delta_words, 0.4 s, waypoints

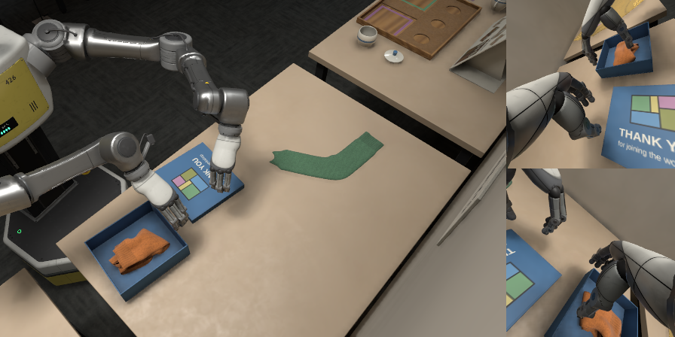R -220 1016 572, 0 100 0, 78 0 -62, 94, tips 10 -4 134, 25 106 135, 7 106 135, -12 107 131. L -79 1017 680, 0 100 0, 19 0 98, 48, tips 13 -19 134, 25 -83 135, 6 -83 135, -11 -83 132. Base. Camera 1144, 1 82 57, 100 -1 0

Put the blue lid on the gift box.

R right 4 down 1 away 2 ccw 3 close 7t500505500i500495500m500496500r500497500 L left 4 away 10 ccw 6 open 7t500504500i500496500m500496500r500496500 B500500500
